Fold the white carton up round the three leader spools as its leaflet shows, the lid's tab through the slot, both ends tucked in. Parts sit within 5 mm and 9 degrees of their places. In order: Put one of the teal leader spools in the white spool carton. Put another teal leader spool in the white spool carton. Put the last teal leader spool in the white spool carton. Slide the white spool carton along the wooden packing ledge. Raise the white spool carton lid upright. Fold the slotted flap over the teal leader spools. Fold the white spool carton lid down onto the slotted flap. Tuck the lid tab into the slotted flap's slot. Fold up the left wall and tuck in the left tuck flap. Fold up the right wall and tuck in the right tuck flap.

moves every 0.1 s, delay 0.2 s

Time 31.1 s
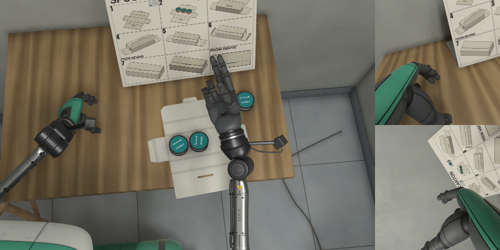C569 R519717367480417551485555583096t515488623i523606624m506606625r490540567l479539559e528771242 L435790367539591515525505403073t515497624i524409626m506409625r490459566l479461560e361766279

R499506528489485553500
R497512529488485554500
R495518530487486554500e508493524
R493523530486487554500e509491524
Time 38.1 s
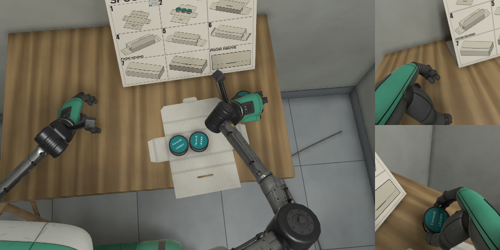C569 R542795380491589545598499521051t516515624i524580625m506582625r490543555l478542551e556733278 L435790367539591515525505403073t515497624i524409626m506409625r490459566l479461560e361766279

R490497484500482500500
R490497484500481500500
R491497484500481500500
R491498484500482500500
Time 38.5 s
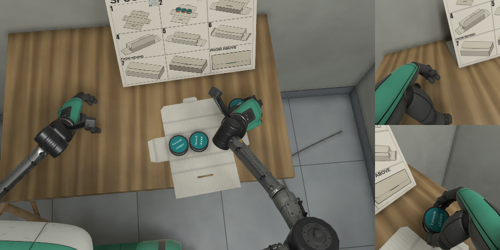C569 R537793373479589539587499549051t516515624i524580625m506582625r490543555l478542551e563723268 L435790367539591515525505403073t515497624i524409626m506409625r490459566l479461560e361766279

R491499484500482501500
R491499484499482501500
R491499484500482500500
R490500485500482500500
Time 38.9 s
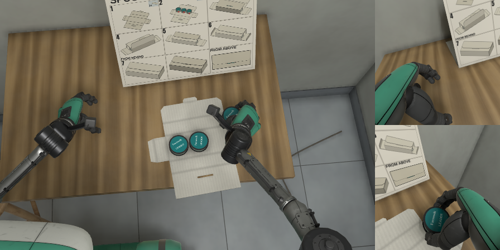C569 R533793367470589533573499568051t516515624i524580625m506582625r490543555l478542551e565717264 L435790367539591515525505403073t515497624i524409626m506409625r490459566l479461560e361766279

R490502484500482501500
R491502485500483501500
R493503488500486500500
R495503491500489500500
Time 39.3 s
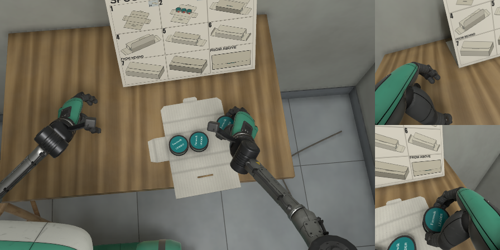C569 R527793359461589522549500587051t516515624i524580625m506582625r490543555l478542551e566709259 L435790367539591515525505403073t515497624i524409626m506409625r490459566l479461560e361766279

R497502495
hold
hold
hold
